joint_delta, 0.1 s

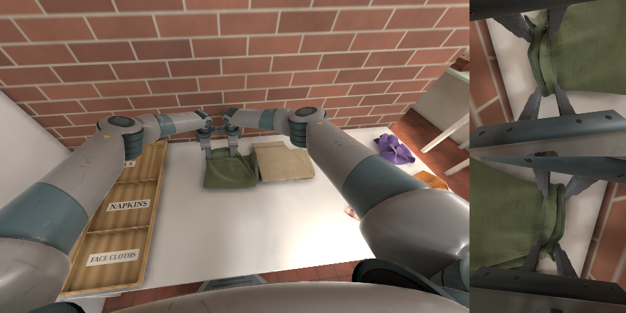R joints 74 7 -105 50 83 -62 -43, 757 -64 846, 11 0 -99, 99 0 11, 34. L joints 76 6 -111 49 89 -60 -43, 758 65 843, 11 0 -99, -99 0 -11, 34. Torso joints 848. Base. Head -7 51. Camera 135 -9 1567, 63 -7 -78, -11 -99 0

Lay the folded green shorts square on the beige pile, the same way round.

R503505494514474524522507 L505503492512474523524507 B500500500
